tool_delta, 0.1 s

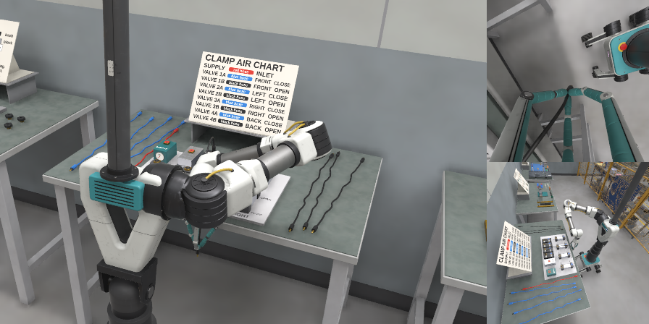R -102 1052 1303, -4 99 15, -93 2 -36, 4, tips 0 -8 199, 7 4 198, -8 4 199. Base. Camera 1803, 2 48 87, 100 -5 0

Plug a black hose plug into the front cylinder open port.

R503506447500497490496t500504499i497498499m505497498 B500500500
